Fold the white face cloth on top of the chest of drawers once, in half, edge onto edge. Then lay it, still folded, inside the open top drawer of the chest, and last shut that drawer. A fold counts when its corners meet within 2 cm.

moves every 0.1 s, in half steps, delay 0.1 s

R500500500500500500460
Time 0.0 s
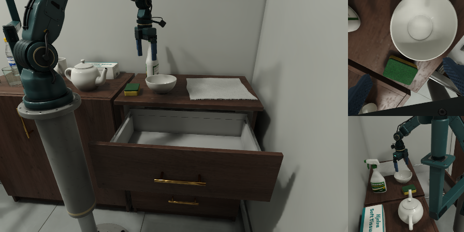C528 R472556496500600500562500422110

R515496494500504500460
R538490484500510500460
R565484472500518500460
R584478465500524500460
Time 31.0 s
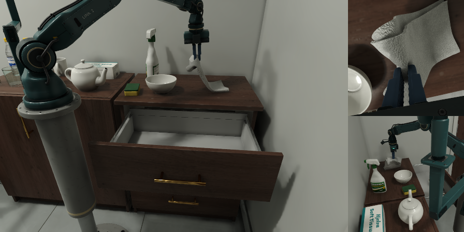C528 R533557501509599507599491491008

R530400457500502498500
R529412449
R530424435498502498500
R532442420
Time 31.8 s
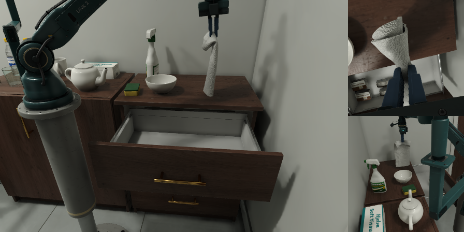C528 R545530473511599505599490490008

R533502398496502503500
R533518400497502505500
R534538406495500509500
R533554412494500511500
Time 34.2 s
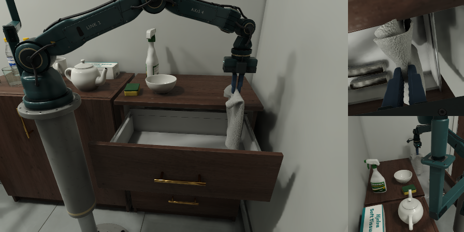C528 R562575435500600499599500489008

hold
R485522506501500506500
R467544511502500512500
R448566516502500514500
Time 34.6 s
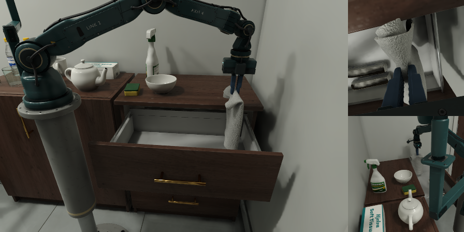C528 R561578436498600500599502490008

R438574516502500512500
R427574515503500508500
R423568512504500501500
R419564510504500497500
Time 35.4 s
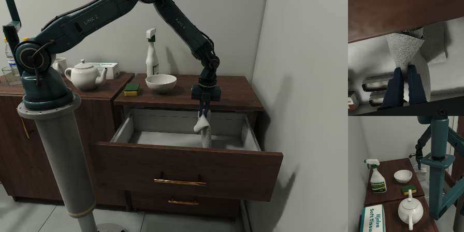C528 R531606441495600503599505489008

R419566510504500497500
R419566510503500495500
R416566509503500495500
R417566511503500495500
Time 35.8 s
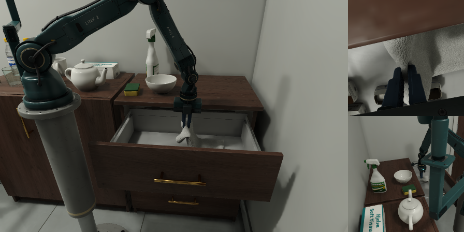C528 R515619444498600506599503490008

R423566510
R442572507502500498500
R468576505502500498500
R494568501
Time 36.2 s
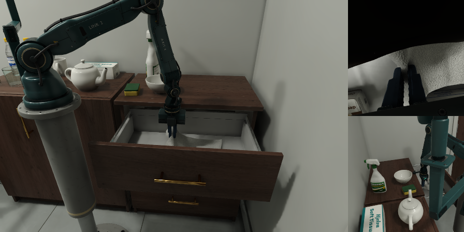C528 R501633445500600507599501490008

R508552501
R512530498
hold
hold
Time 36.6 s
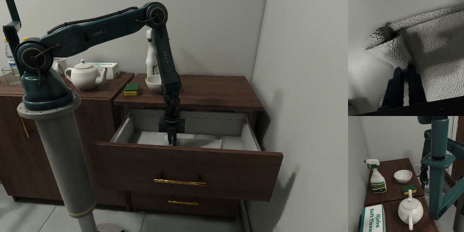C528 R502643445500600507599500490008

R500500500
hold
R500500500500500500531
hold
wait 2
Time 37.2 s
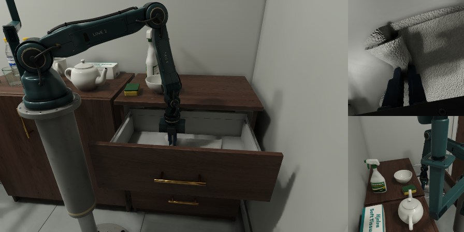C528 R502643445500600507599500490019

hold
hold
R500490500
R500468500
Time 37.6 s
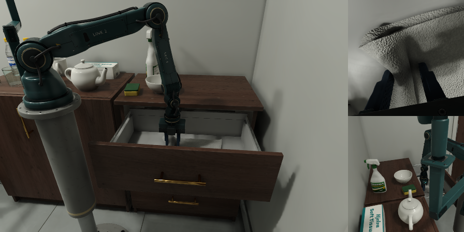C528 R502643445500600507599500490039

R502442498
R503422493
R509416480
R516420461
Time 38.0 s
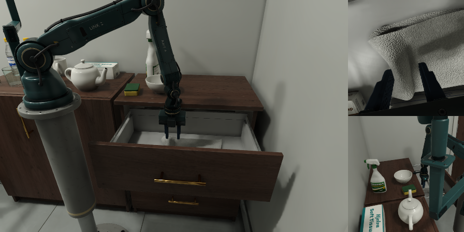C528 R502630445501600508599500490039

R525432441
R532440428
R531448426
R529456435
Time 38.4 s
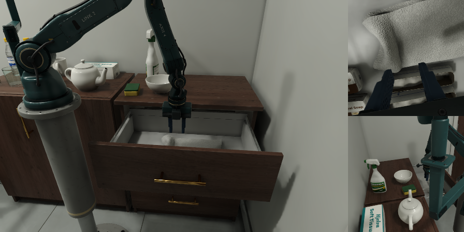C528 R508617432501600508599500490039

R521470454
R511486476
hold
R500500500
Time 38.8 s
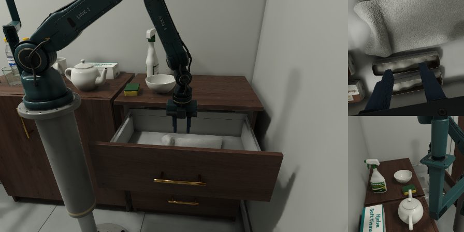C528 R511611424500600508599500490039

hold
R502498500
R509486482504500499500
R518472461506500499500
R531456437510502498500
R537446424512500498500
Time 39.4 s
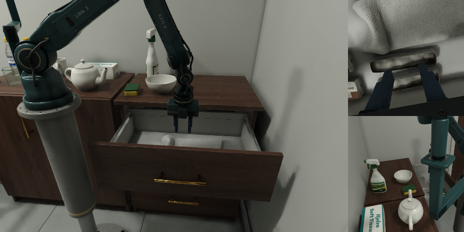C528 R513609421501600510599500490039

R542438415514500498500
R541438409512500498500
R528452405510500498500
R517468398508500499500
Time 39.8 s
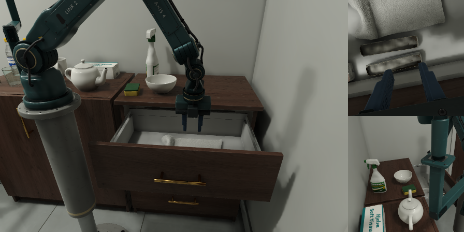C528 R520597404502598518599500489039

R501484391
R493496388
R489522404
R493548430
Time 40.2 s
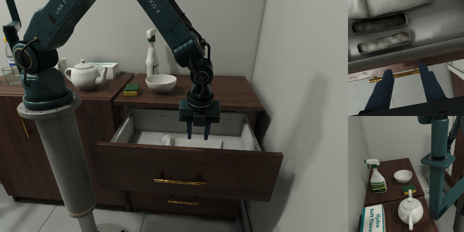C528 R521593383503598522599500489039

R497578464
R500594490
R501582518
R503556530
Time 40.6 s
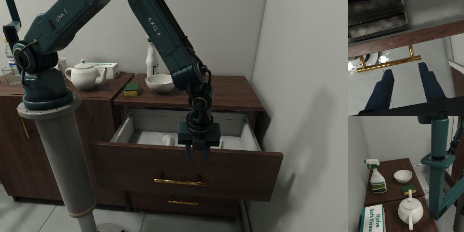C528 R521606374502598522599500489039

R504530526
hold
hold
hold
